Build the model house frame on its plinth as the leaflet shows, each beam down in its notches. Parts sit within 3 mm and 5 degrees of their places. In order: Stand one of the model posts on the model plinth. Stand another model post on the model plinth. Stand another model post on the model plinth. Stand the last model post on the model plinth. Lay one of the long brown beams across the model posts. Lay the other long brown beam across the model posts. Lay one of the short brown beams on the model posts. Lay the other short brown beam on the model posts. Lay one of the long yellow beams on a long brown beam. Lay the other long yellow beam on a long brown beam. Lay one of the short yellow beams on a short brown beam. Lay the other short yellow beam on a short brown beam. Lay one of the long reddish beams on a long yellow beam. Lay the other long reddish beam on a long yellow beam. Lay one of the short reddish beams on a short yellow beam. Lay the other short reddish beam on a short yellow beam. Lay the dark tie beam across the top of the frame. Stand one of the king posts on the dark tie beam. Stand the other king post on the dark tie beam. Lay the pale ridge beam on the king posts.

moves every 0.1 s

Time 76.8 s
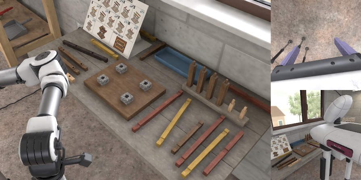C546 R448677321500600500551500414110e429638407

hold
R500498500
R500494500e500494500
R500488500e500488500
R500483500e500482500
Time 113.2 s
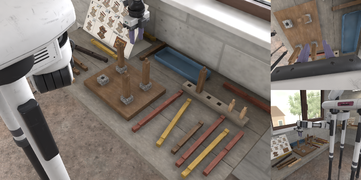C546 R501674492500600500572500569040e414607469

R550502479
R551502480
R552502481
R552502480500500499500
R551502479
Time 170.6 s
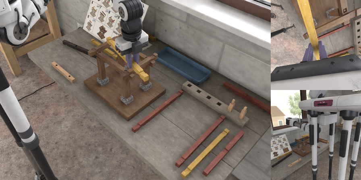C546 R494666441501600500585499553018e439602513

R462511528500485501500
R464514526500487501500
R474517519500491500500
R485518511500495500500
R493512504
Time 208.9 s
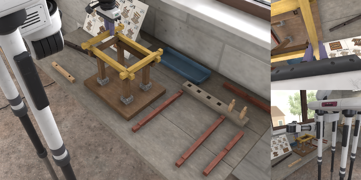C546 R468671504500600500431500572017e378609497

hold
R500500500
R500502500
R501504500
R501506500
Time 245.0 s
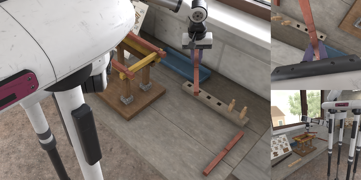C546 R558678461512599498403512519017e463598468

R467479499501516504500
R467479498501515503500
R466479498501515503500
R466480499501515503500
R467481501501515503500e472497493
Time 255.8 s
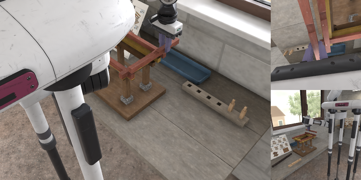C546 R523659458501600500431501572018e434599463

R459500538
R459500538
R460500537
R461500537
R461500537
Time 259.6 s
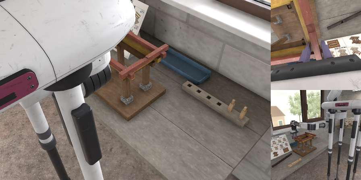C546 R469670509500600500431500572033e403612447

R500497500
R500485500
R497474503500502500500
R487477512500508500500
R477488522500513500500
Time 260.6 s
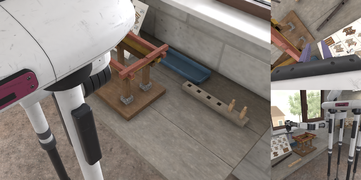C546 R453667525501600500465500594033e404612448

R478519520500517501500
R480521519500517501500
R481523518501518500500
R482525517501518500500
R483527515500518500500
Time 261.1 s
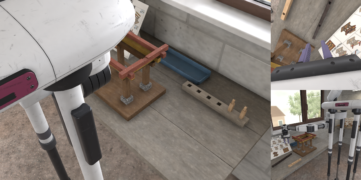C546 R442680535500600500497500600033e407619451

R486529513500518500500
R489529513501517500500
R490531511501517501500
R491531510501518501500
R492532507500518500500
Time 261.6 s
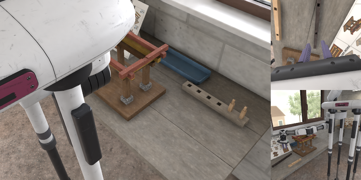C546 R436696541500600500530500595033e412627454

R494534505500517500500
R496536504500517500500
R497536503500516500500
R498532502501511500500
R498526500501506500500
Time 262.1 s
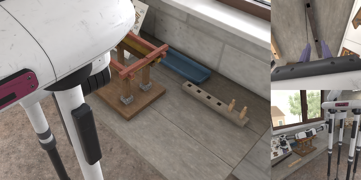C546 R434715542500600500554500584033e416636456

R498515499
R500505500
hold
hold
hold
Re500494502
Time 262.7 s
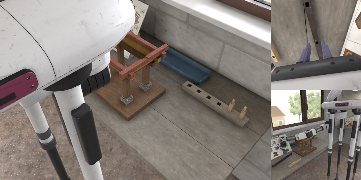C546 R434717542500600500555500583033e417638456

Re501483505
Re503477507
Re504479506
Re506478506
Re508478507
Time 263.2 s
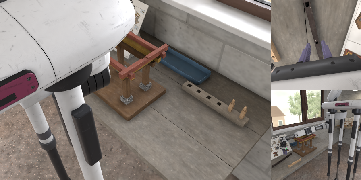C546 R434717542500600500555500583033e419628458

Re509480506
R500500500e510482506
Re512484507
hold
hold
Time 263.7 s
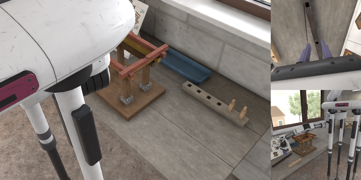C546 R434717542500600500555500583033e424619461

hold
R499515500
R500530501e503532502
R501534501e504535500
R500528501e506527500
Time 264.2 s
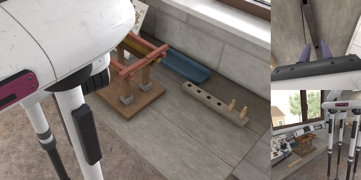C546 R434727542500600500555500584033e425629461

R500516500
hold
hold
R500499501500500501468
hold
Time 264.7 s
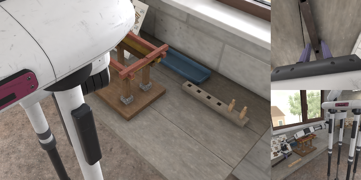C546 R434731543500600500555500583033e426633462

R500500500500500500500
hold
hold
hold
R501499500
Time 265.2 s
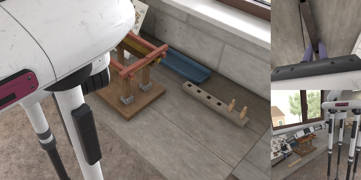C546 R434731543500600500555500583018e426633462

R500492500
R500483500
R500478500
R501480500
R500488500
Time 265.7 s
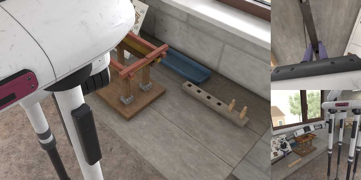C546 R434723543500600500555500583018e423627461

R500495500
hold
hold
R500485499
R500469499
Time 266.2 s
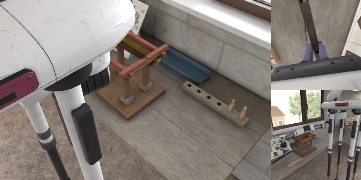C546 R434720542500600500555500583018e422624461

R500454501500501500500
R500448501500502500500
R500445501500502500500
R500446500500502500500
R500446500499503500500
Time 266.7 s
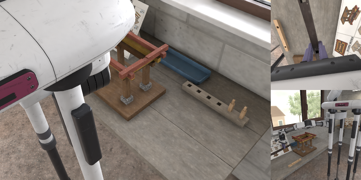C546 R434690543500600501558500582018e418607457

R502447498499503500500
R506448494500503500500
R510450488500502500500
R514454481500502500500e492472485
R518459476499503500500e487480482
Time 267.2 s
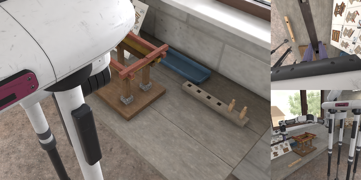C546 R440663536500600501562500579018e416591451

R523466469499503500500e482488481
R527472464499502500500e478497481
R530481459500502500500e476507483
R532488457500503500500e479509485
R533494457499503500500e483512489
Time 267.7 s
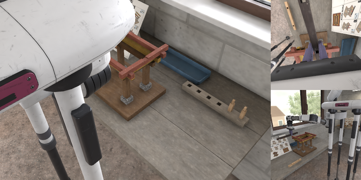C546 R455651515499600501566500575018e405590441

R533497458499502499500e488507491
R532501458499502499500e492501492
R532503458500503500500e496495493
R532506457500503500500
R532507456499502499500e497507500
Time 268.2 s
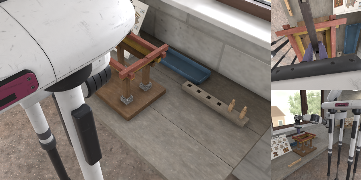C546 R470652495499600501569500572018e401590437

R531508456499502499500e497515504
R531508458499503500500
R531510459
R529512460500502499500
R521516470
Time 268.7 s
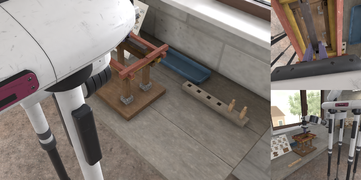C546 R488658470500600501572500569018e402592440

R513518483
R506512493499500500500
R502504498
hold
hold
R501502500
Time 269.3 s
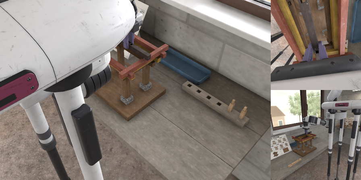C546 R490662467500600500572500569018e404594442

R502504500
R502505499
R501506499
R501507500
R501507500
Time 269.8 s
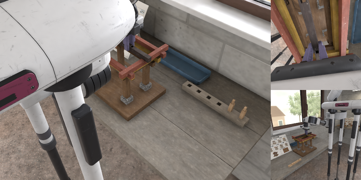C546 R491665467499600500572500569018e405595443

hold
R500501500
R500500500
hold
R500500500500500500515
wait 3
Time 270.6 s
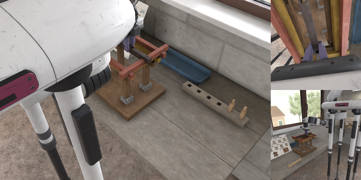C546 R491666467499600500572500569022e404595444

hold
hold
R501498500
R502485499
R506472497
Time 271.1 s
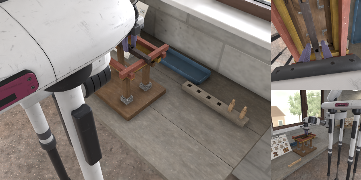C546 R491664467500600500572500569033e405594443

R522474492
R539485486e529498524
R548499483e538511534
R550509481
R552515481
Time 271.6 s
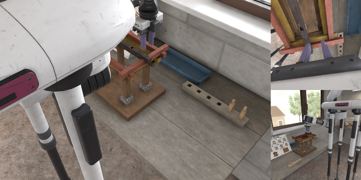C546 R511658459499600500572501569033e421593455

R552517482500500499500
R551518483
R550518483
R550518482
R550518481
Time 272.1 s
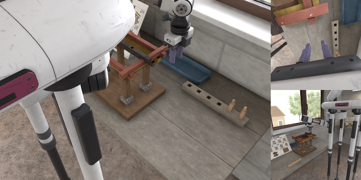C546 R539668450500600500572500569033e451596467

R549519481
R548519481
R548519482
R549518483
R550518483
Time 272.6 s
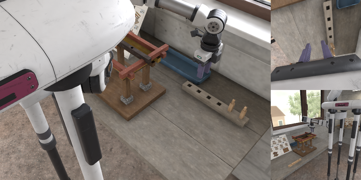C546 R565678439499600500572500569033e481602467

R550518483
R550518482
R550519482
R549519482
R547522483
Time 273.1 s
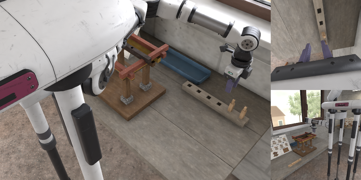C546 R592688429499600500572501569033e509611458

R543528486
R536534489
R523535493
R511530498
R504517501
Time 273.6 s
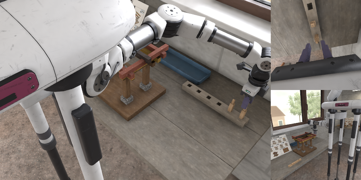C546 R608705424499600500572500569033e524623448

R501505501
hold
hold
R500510500
R500522500
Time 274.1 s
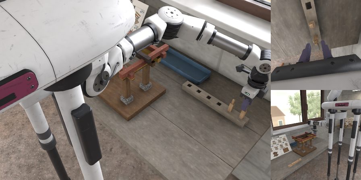C546 R608708424500600500572500569033e525624447

R500531501
R500533501
R500527501
R500519500
R501510500
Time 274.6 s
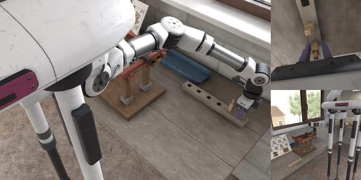C546 R609722424500600500572500569033e526633445

hold
hold
R500499500500500500468
hold
R500500500
hold
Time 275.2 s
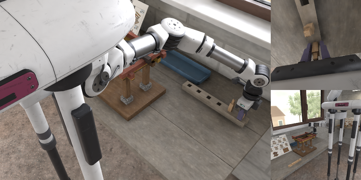C546 R609723424500600500572500569018e526633445

hold
hold
R500499500
R500492500
R500485500
R500482500
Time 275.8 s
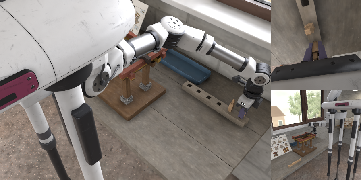C546 R609720424500600500572500569015e526631445

R500483500
R500489501
hold
hold
hold
hold
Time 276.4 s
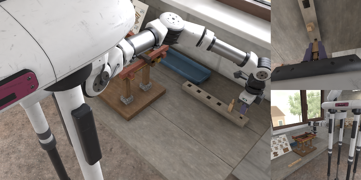C546 R609715425500600500572500569015e525629446

R495485502
R489470504
R477461507
R466462509
R459465514
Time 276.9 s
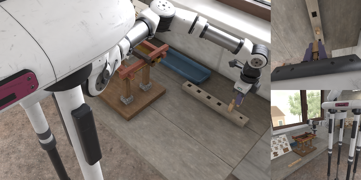C546 R599701427501600500572499569015e516618454

R456469517
R454473517
R453476515
R453476515
R453475516
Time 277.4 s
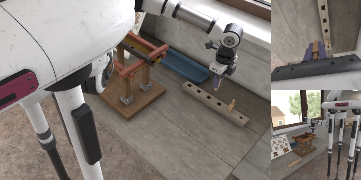C546 R577687435501600500572499569015e492606465

R453475517e450484509
R453475517e448486506
R452475516
R452476516
R452476516
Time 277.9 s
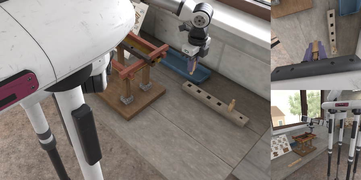C546 R549672445500600500572499569015e463598468

R452475516
R453475515
R453475515
R452475516
R452475518
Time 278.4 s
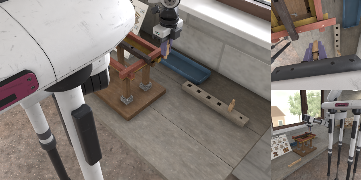C546 R523658453500600500572499569015e433591460

R452476518
R451478518
R450484518
R452492516
R466507511
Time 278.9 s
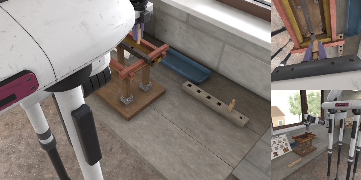C546 R497649463500600500572500569015e408592445

R483518506
R495514502
R499505501
hold
hold
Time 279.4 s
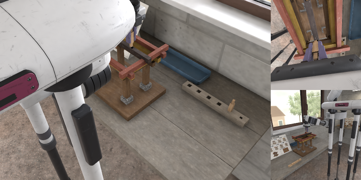C546 R492654464500600500572500569015e404595444

R501502501
R502505501
R502507501
R501508500
R500509500
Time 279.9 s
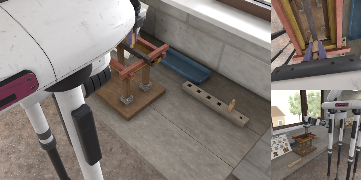C546 R493656465500600500572500569015e405596444

R500511500
R500509500
R500508500
hold
hold
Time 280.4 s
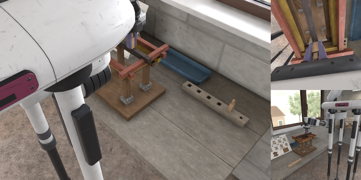C546 R493660465500600500572500569015e405598445

hold
R500502500500500500517
hold
hold
hold
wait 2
